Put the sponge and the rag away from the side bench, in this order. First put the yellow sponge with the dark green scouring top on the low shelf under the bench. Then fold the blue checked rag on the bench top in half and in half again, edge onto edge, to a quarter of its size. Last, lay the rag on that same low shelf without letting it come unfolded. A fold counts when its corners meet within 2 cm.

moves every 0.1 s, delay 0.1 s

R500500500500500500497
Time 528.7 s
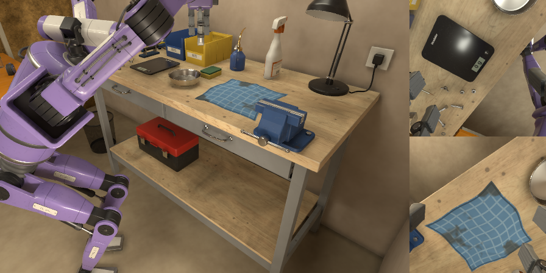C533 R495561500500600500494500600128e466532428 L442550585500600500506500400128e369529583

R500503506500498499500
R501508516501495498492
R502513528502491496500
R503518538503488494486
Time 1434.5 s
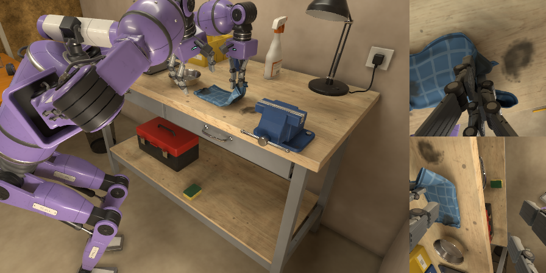C533 R493578457517590539416534458102e448552362 L532601502500600500571500429000e469561554

L483495518
L482498518
L482501518
L483503517
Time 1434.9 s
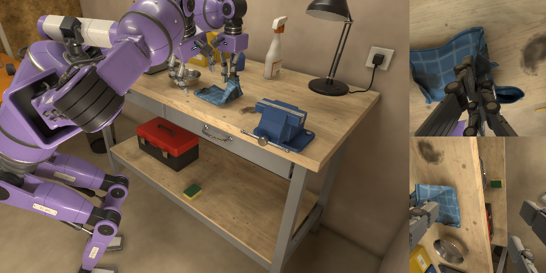C533 R493578457516590539416534458102e448553362 L524598510501600500571500429000e463559564

L484506516
L485509515
L487510513
L488511512
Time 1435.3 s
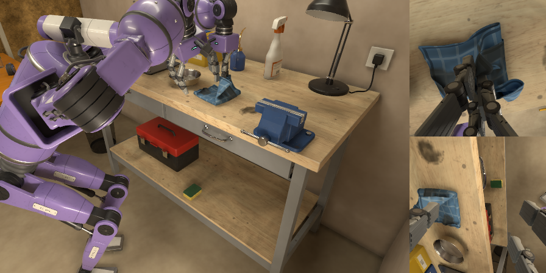C533 R493578457516590539416534458102e448553362 L517601517501600500571500429000e458561573

L489512511
L491513510
L491513509
L491513509
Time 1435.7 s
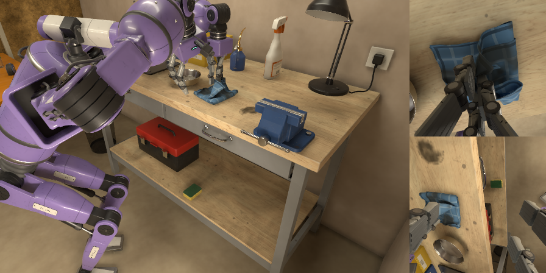C533 R493578458516590539416534458102e448553362 L512606522500600500571500429000e453563580

L492511508
L494508506
L497504503
L500501501500500501500
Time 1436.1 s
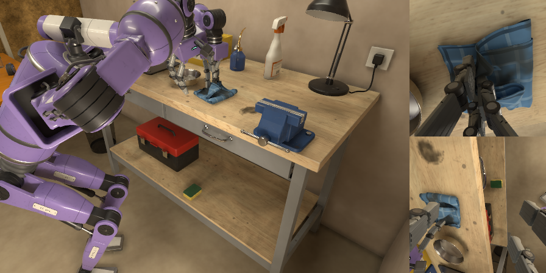C533 R493578458517590539416534458102e448553362 L508611525500600500571500429000e450565584

hold
hold
hold
L500500500497500497500
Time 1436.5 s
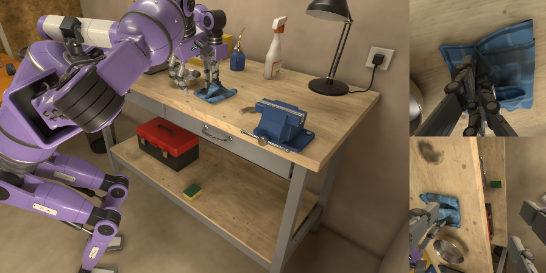C533 R493578457517591539416534458102e448553362 L508611525499600500571501429000e450565584

L499500501494500493500
L498500502491500490500
L498500502489500488500
L499500501488500487500
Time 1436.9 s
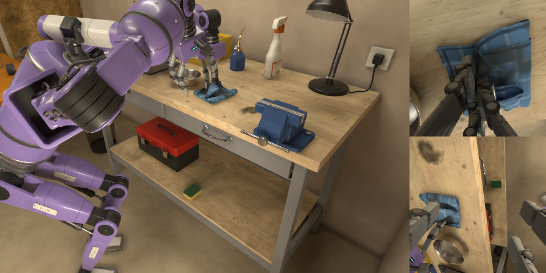C533 R493578457516590539416534458102e448553362 L508611526509599492570488430000e444566589

L499499501488500487500
L498499502488500487500
L498500502488500487500
L498500502487500487500
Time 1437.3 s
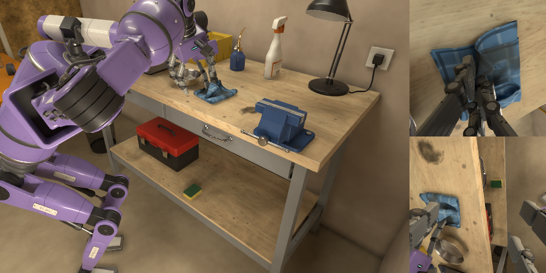C533 R493578457516590539416534458102e448553362 L507611526528593475565463434000e430568599

L499499501487500487500
L498499501488500487500
L498500502488501487500
L498500502488501487500
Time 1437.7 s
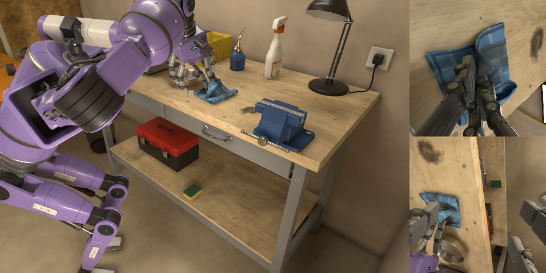C533 R493578458516590539416534458102e448553362 L507611527545579459555439443000e414569606

L498499502488500488500
L498499502490500490500
L499499502493500492500
L500500501496500495500
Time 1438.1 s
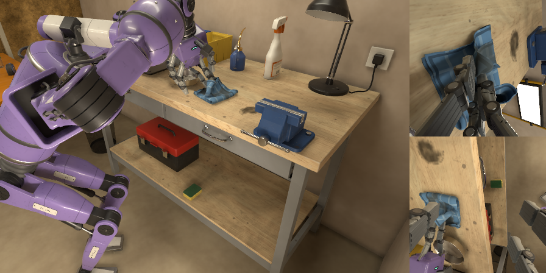C533 R493578457516590539416534458102e448553362 L506611528558562447543422455000e401567608

hold
hold
hold
hold
hold
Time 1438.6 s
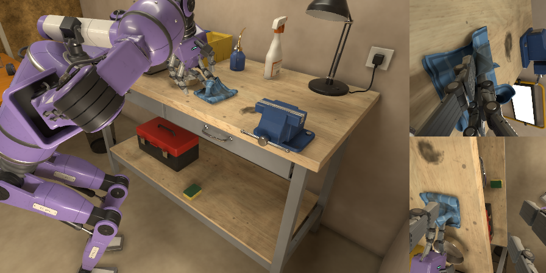C533 R493578457517591539416534458102e448553362 L506611528561558445539418458000e398567608

L499502500502500503500
L499505500504500506500
L498507501507500508500
L498509503509500509500
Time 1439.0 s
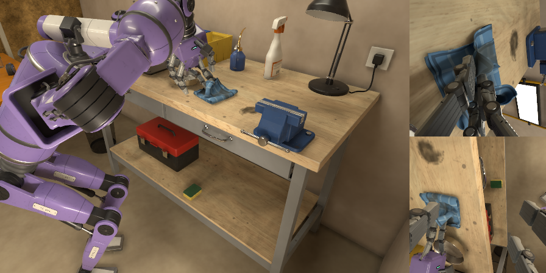C533 R493578457517591539416534458102e448553362 L505612528557563448544423454000e400567608

L498508502508500508500
L499505501506500506500
L499502501
L500501501501500501500
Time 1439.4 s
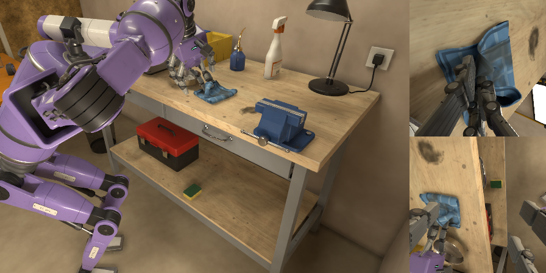C533 R493578457517591539416534458102e448553362 L505615529550574455551433446000e406568608

hold
hold
hold
L499500501501500501500
L497499502503500503500
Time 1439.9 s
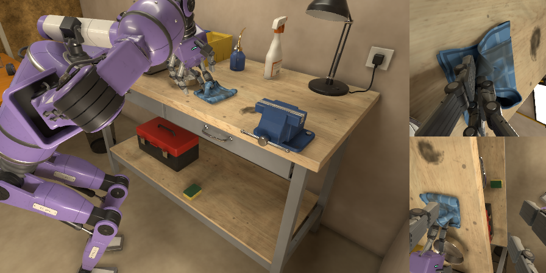C533 R493578457517591539416534458102e448553362 L505615529549575455552434446000e407568607

L497499502503500504500
L498499502503500503500
hold
hold
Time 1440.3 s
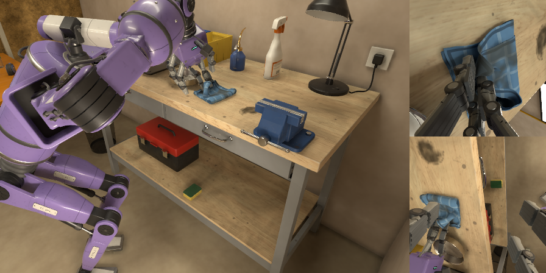C533 R493578457517591539416534458102e448553362 L503615530546579459555439443000e409569607

L500500500
hold
L500500500500500500520
hold
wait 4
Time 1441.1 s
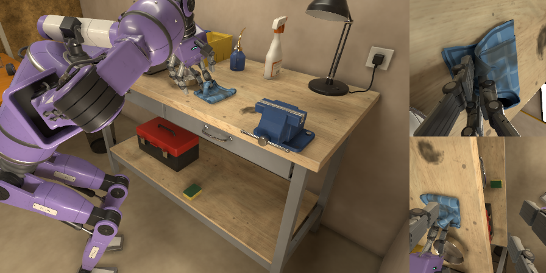C533 R493578457517591539416534458102e448553362 L503615530546579459555439443009e409569607

hold
hold
hold
hold
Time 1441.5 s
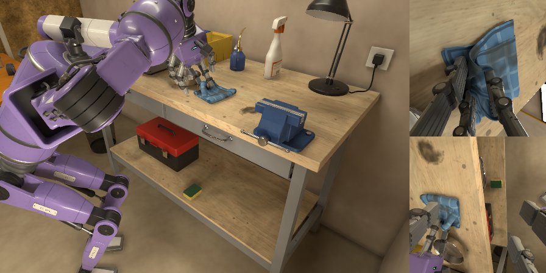C533 R493578457517591539416534458102e448553362 L503615530546579459555439443020e409569607

hold
L499498501
L497495502
L496493503
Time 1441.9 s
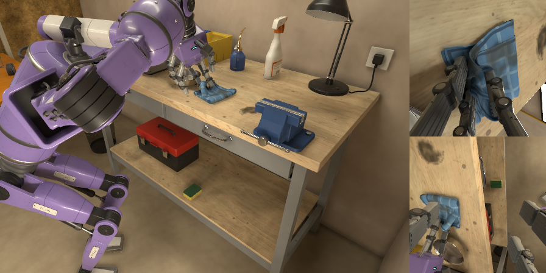C533 R493578457517591539416534458102e448553362 L503614530546579459555439443020e408568607

L495491504
L495491505500500501500
L495490505
L494487505502500502500
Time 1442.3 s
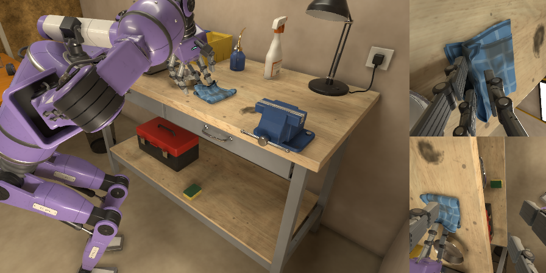C533 R493578457517590539416534458102e448553362 L501611532545579459555439443020e406568607

L493484506504500504500
L493482506505500506500
L494481507506500507500
L495483506506500507500
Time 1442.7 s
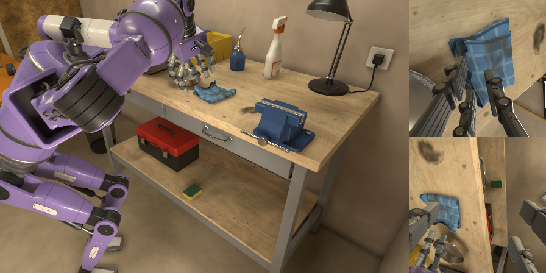C533 R493578457517591539416534458102e448553362 L498604534541583463558445440020e406567607

L496487503505500505500
L498494501
L499498501501500501500
hold
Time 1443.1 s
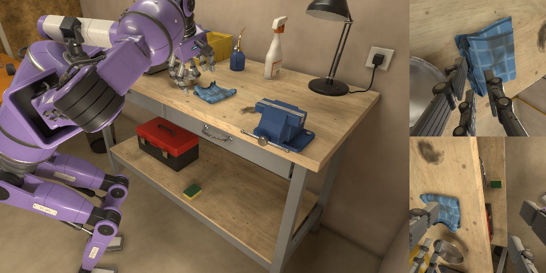C533 R493578457517591539416534458102e448553362 L496598536535588468562453437020e411566606

hold
R503502504500496500496
R505503508499492500487
R508505512499487499500 L501501500
